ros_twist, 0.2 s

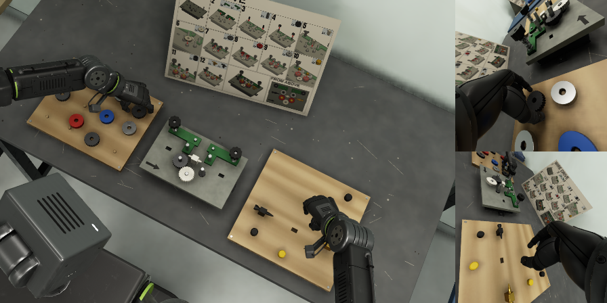R 449 -363 147, 0 0 -100, 71 70 0, 11, tips 13 23 104, 13 56 106, 5 36 63, -8 34 55, -18 33 50. L 545 164 13, 1 -3 -100, -42 91 -3, 31, tips 12 -9 105, 13 -70 105, 5 -36 63, -8 -34 55, -18 -33 50. Base. Camera 34 -251 1396, 35 10 -93, 46 -89 8

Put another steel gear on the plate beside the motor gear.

right_twist: {linear: {x: 0.000, y: 0.000, z: 0.000}, angular: {x: 0.00, y: 0.00, z: 0.00}}
right_gripper: {position: 0.011}
right_thumb: {thumb_x: 0.000, thumb_y: 0.000, thumb_z: 0.000}
right_index: {index_x: 0.000, index_y: 0.000, index_z: 0.000}
right_middle: {middle_x: 0.000, middle_y: 0.000, middle_z: 0.000}
right_ring: {ring_x: 0.000, ring_y: 0.000, ring_z: 0.000}
right_little: {little_x: 0.000, little_y: 0.000, little_z: 0.000}
left_twist: {linear: {x: 0.000, y: -0.004, z: -0.001}, angular: {x: 0.00, y: 0.00, z: 0.00}}
left_gripper: {position: 0.021}
left_thumb: {thumb_x: -0.003, thumb_y: -0.032, thumb_z: 0.000}
left_index: {index_x: 0.000, index_y: 0.029, index_z: 0.000}
left_middle: {middle_x: 0.000, middle_y: 0.000, middle_z: 0.000}
left_ring: {ring_x: 0.000, ring_y: 0.000, ring_z: 0.000}
left_little: {little_x: 0.000, little_y: 0.000, little_z: 0.000}
cmd_vel: {linear: {x: 0.000, y: 0.000}, angular: {z: 0.00}}
